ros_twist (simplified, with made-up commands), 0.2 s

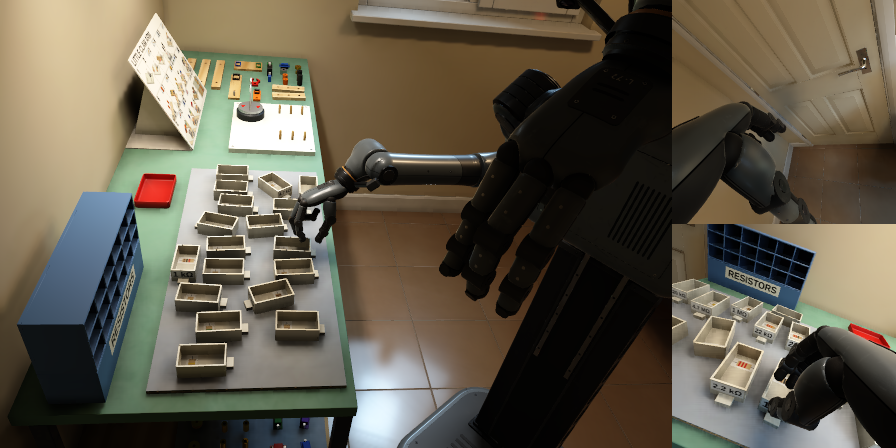R 301 -496 71, 30 21 -93, 79 -60 12, 21, tips 17 28 123, 25 65 125, 6 65 124, -13 40 67. L 603 59 581, 0 0 -100, -100 0 0, 96, tips 17 13 122, 29 -106 123, 6 -107 125, -18 -107 121. Camera 923 182 812, -57 -55 -61, -75 65 11

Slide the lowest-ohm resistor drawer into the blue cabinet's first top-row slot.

right_twist: {linear: {x: -0.004, y: 0.002, z: -0.053}, angular: {x: 0.00, y: 0.00, z: 0.00}}
right_gripper: {position: 0.015}
right_thumb: {thumb_x: -0.002, thumb_y: 0.026, thumb_z: 0.001}
right_index: {index_x: 0.000, index_y: -0.024, index_z: 0.002}
right_middle: {middle_x: 0.000, middle_y: -0.027, middle_z: 0.000}
right_ring: {ring_x: 0.000, ring_y: 0.000, ring_z: 0.000}
left_twist: {linear: {x: 0.000, y: 0.000, z: 0.000}, angular: {x: 0.00, y: 0.00, z: 0.00}}
left_gripper: {position: 0.096}
left_thumb: {thumb_x: 0.000, thumb_y: 0.000, thumb_z: 0.000}
left_index: {index_x: 0.000, index_y: 0.000, index_z: 0.000}
left_middle: {middle_x: 0.000, middle_y: 0.000, middle_z: 0.000}
left_ring: {ring_x: 0.000, ring_y: 0.000, ring_z: 0.000}
